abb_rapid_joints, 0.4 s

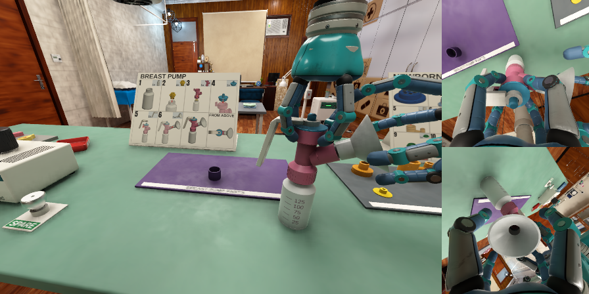R joints 50 30 -38 98 94 -64 -40, 445 14 171, -7 86 -51, -4 50 86, 107, tips 0 -57 123, 57 0 123, 0 63 122, -57 0 123. L joints 93 40 -79 99 -82 85 36, 438 88 171, 0 0 -100, 76 -65 0, 42, tips 0 26 123, 29 0 123, 0 -29 123, -26 0 123. Torso joints 451. Base. Head 36 23. Camera 152 54 254, 75 53 -39, 58 -81 0
T_ROB_R: MoveAbsJ [49.9,30.0,-37.9,97.9,93.6,-63.9,-39.5], vmax, fine, tool0;
T_ROB_R: g_MoveTo 106.7;
T_ROB_R: Set_thumb [0.0,-56.8,123.2];
T_ROB_R: Set_index [57.2,0.0,123.4];
T_ROB_R: Set_middle [0.0,63.3,122.3];
T_ROB_R: Set_ring [-56.8,0.0,123.3];
T_ROB_L: MoveAbsJ [93.3,40.3,-78.7,98.6,-82.1,84.9,36.0], vmax, fine, tool0;
T_ROB_L: g_MoveTo 41.6;
T_ROB_L: Set_thumb [0.0,26.3,122.7];
T_ROB_L: Set_index [29.1,0.0,122.8];
T_ROB_L: Set_middle [0.0,-28.7,123.1];
T_ROB_L: Set_ring [-26.3,0.0,122.5];
Set_torso [450.9];
Set_base [0.0,0.0,0.0];
Set_head [35.5,23.0];

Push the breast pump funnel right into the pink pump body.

T_ROB_R: MoveAbsJ [49.5,33.1,-35.5,99.5,96.4,-66.0,-40.0], vmax, fine, tool0;
T_ROB_R: g_MoveTo 101.7;
T_ROB_R: Set_thumb [0.0,-57.1,123.1];
T_ROB_R: Set_index [57.8,0.0,123.3];
T_ROB_R: Set_middle [0.0,57.3,123.3];
T_ROB_R: Set_ring [-57.8,0.0,122.6];
T_ROB_L: g_MoveTo 26.8;
T_ROB_L: Set_thumb [1.0,11.3,116.7];
T_ROB_L: Set_index [3.0,-2.0,110.8];
T_ROB_L: Set_middle [5.0,-3.7,112.1];
T_ROB_L: Set_ring [-7.3,-2.0,115.5];
Set_head [35.4,23.0];
